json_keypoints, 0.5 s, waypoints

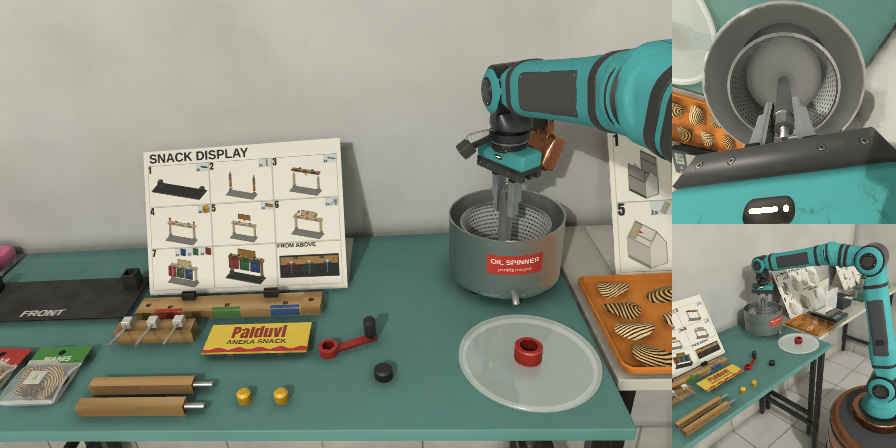R 735 -141 148, 0 0 -100, 98 19 0, 24. Camera -40 381 641, 85 -21 -48, -30 -95 -11
{"arm": {"points": [735.1, -141.2, 268.0, 713.8, -145.2, 147.9, 757.2, -136.8, 148.1]}}

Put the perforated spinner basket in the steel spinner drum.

{"arm": {"points": [736.0, -142.0, 266.7, 700.1, -148.6, 146.6, 772.4, -134.6, 146.8]}}
